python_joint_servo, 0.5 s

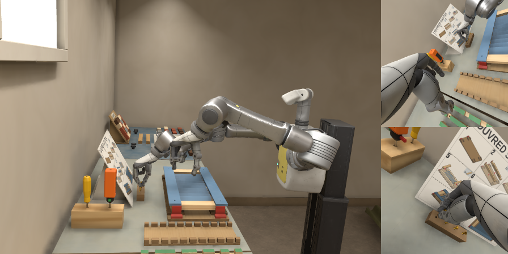R joints 96 6 -85 52 67 -60 63, 791 180 922, 0 0 -100, 98 21 0, 0, tips 18 46 134, 26 57 135, 7 53 135, -11 44 65. L joints 76 103 -56 92 119 -73 -18, 568 557 1133, -1 0 -100, -86 51 1, 44, tips 12 -9 132, 16 -93 134, 7 -47 80, -11 -43 71. Torso joints 626. Base. Camera 484 1606 1475, 7 -98 -18, -99 -8 6
right.servo_j([1.668, 0.107, -1.492, 0.914, 1.164, -1.042, 1.099])
right.gripper.move(0.000)
right.move_thumb(0.018, 0.046, 0.134)
right.move_index(0.026, 0.057, 0.135)
right.move_middle(0.007, 0.053, 0.135)
right.move_ring(-0.011, 0.044, 0.065)
left.servo_j([1.323, 1.791, -0.970, 1.605, 2.075, -1.267, -0.322])
left.gripper.move(0.044)
left.move_thumb(0.012, -0.009, 0.132)
left.move_index(0.016, -0.093, 0.134)
left.move_middle(0.007, -0.047, 0.080)
left.move_ring(-0.011, -0.043, 0.071)
torso.move(0.626)
base.move(0.000, 0.000, 0.000)

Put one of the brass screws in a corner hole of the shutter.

right.servo_j([1.714, 0.143, -1.444, 1.107, 1.144, -1.111, 1.150])
right.move_thumb(0.018, 0.050, 0.133)
right.move_index(0.025, 0.055, 0.134)
right.move_middle(0.006, 0.052, 0.134)
right.move_ring(-0.011, 0.044, 0.064)
left.gripper.move(0.045)
left.move_index(0.016, -0.092, 0.133)
left.move_middle(0.007, -0.047, 0.079)
